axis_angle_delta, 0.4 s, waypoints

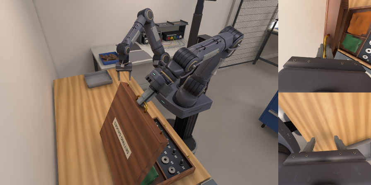R 401 -140 147, 0 0 -100, 94 -35 0, 66. L 518 387 374, 76 0 -65, -65 0 -76, 8. Base. Camera 731 810 772, -34 -72 -60, -91 41 2

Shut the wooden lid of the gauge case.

right position: 0.0 0.0 0.0; rotation: 0.84 -0.55 0.00 0.1
left position: -5.0 0.1 -2.3; rotation: -0.18 0.98 0.12 2.8; gripper: 0.7
base: 0.0 0.0 0.0
